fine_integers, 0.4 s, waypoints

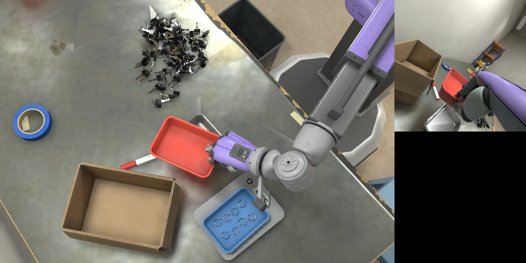R 717 40 228, 12 -28 -95, 40 -86 30, 0, tips 15 40 121, 24 54 121, 7 54 122, -8 28 64, -17 31 57. Camera 913 213 1196, -20 -25 -95, -80 60 1
71734,3965,22759,27695,6107,843,0,1502,4015,12147,2351,5359,12083,668,5393,12246,-763,2828,6444,-1670,3100,5691

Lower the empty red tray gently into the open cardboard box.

81663,2126,24145,26832,9631,1460,0,1605,5216,11647,2162,4793,11893,569,4597,11848,-857,2918,6255,-1614,3103,5775
